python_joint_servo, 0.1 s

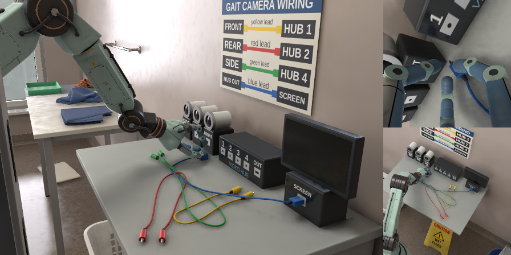R joints -15 40 101 36 -32 157, 689 120 42, 86 -7 -51, -50 4 -86, 19, tips 0 -18 145, 15 9 145, -15 9 145. Torso joints 287. Base. Camera 166 -791 427, 45 84 -29, 88 -47 0
arm.servo_j([-0.270, 0.695, 1.767, 0.634, -0.553, 2.736])
arm.gripper.move(0.019)
arm.move_thumb(0.000, -0.018, 0.145)
arm.move_index(0.015, 0.009, 0.145)
arm.move_middle(-0.015, 0.009, 0.145)
torso.move(0.287)
base.move(0.000, 0.000, 0.000)

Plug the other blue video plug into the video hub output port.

arm.servo_j([-0.263, 0.711, 1.756, 0.617, -0.541, 2.741])
arm.gripper.move(0.010)
arm.move_thumb(0.000, -0.016, 0.145)
arm.move_index(0.012, 0.007, 0.144)
arm.move_middle(-0.012, 0.007, 0.144)
